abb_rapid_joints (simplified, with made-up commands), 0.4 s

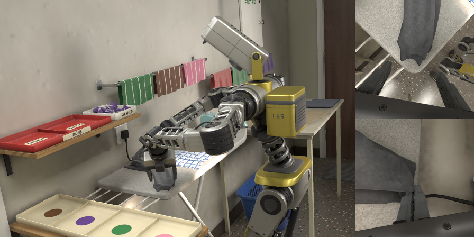R joints 80 3 -107 60 -123 20 -38, 619 121 907, 57 57 -59, 56 26 79, 2. L joints 94 110 -104 129 102 -61 -44, 295 351 950, 25 -39 -88, -84 -54 0, 80. Torso joints 431. Base. Camera -568 1483 1513, 55 -80 -24, -84 -54 -10
T_ROB_R: MoveAbsJ [80.3,3.2,-106.8,60.4,-123.1,20.0,-38.3], v10, fine, tool0;
T_ROB_R: g_MoveTo 2.3;
T_ROB_L: MoveAbsJ [93.6,110.2,-103.9,128.7,101.6,-61.3,-44.3], v10, fine, tool0;
T_ROB_L: g_MoveTo 79.6;
Set_torso [430.5];
Set_base [0.0,0.0,0.0];

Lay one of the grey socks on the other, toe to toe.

T_ROB_R: MoveAbsJ [79.7,4.1,-106.0,62.0,-125.9,20.8,-36.5], v20, fine, tool0;
T_ROB_R: g_MoveTo 17.3;
T_ROB_L: MoveAbsJ [93.5,109.9,-104.1,128.9,101.3,-60.9,-43.8], v10, fine, tool0;
T_ROB_L: g_MoveTo 84.6;
